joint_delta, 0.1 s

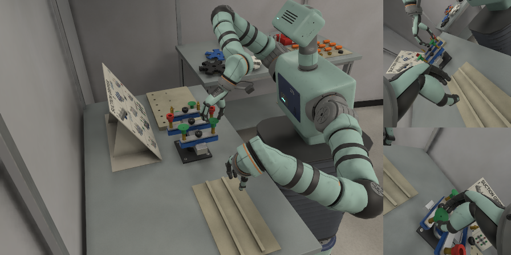R joints 139 35 -93 107 109 -81 118, 444 85 174, 0 0 -100, 98 20 0, 30, tips 13 19 104, 18 61 105, 3 62 105. L joints 39 82 -1 99 157 -115 -14, 441 357 140, 1 0 -100, -13 99 0, 36, tips 13 -15 104, 18 -64 105, 3 -63 105. Torso joints 180. Base. Camera 656 911 750, -13 -80 -58, -98 18 -3

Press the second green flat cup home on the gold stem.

R499500500500500500500497t501502500i500498500m500499500 L501500499499500500500501t500500500
